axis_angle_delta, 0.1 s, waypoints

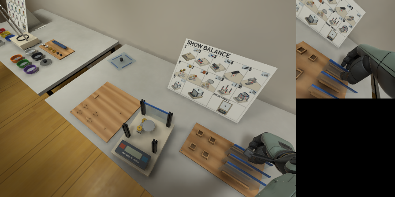R 741 -34 107, 0 0 -100, 96 29 0, 18, tips 19 38 148, 31 75 150, 8 75 150, -14 48 79. Base. Camera 347 68 661, 34 50 -79, 80 -60 -3

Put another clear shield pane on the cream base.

position: 0.0 0.1 -0.5; gripper: 1.8; thumb: 0.0 0.0 0.0; index: 0.0 0.0 0.0; middle: 0.0 -0.1 0.0; ring: 0.0 0.0 0.0
base: 0.0 0.0 0.0
